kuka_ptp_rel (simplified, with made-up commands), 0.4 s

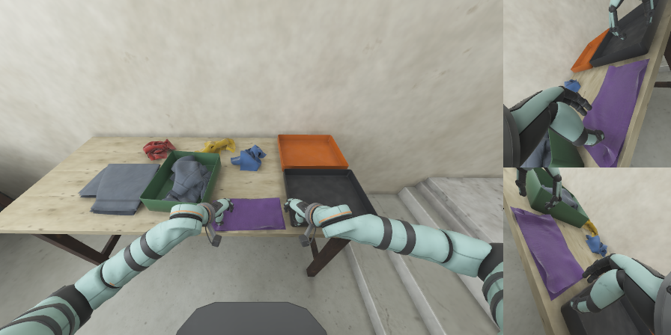R joints 39 59 -59 128 40 -70 78, 414 -140 900, 13 6 -99, 90 41 14, 40, tips 13 13 105, 18 65 106, 3 65 105. L joints 22 34 -38 124 41 -84 55, 418 90 895, 14 -6 -99, -87 46 -15, 40, tips 13 -13 104, 18 -66 106, 3 -65 105. Torso joints 294. Base. Head 0 40. Camera 115 -1 1429, 71 0 -70, 0 -100 0

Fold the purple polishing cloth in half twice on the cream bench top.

R: PTP_REL {A1 -0.08, A2 0.25, A3 0.06, A4 0.14, A5 -0.17, A6 0.40, A7 -0.35}
L: PTP_REL {A1 0.20, A2 -0.19, A3 0.04, A4 0.04, A5 0.20, A6 -0.43, A7 0.16}
L: GRIP(39.6)
